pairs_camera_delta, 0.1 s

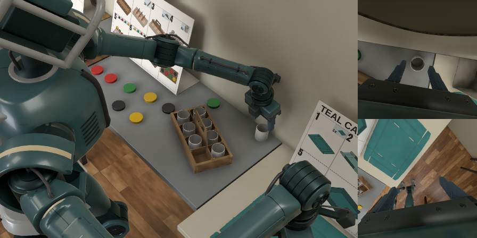R 195 246 843, -1 69 73, 8 73 -68, 110. L 272 7 1430, 18 56 81, 61 58 -54, 57. Base. Camera 1124, 1 -69 -73

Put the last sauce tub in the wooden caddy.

L: position x=+1 y=+1 z=+2 rotation rx=+0.0 ry=+0.1 rz=+0.0 | base forward=+0 left=+0 turn_left=+0.0
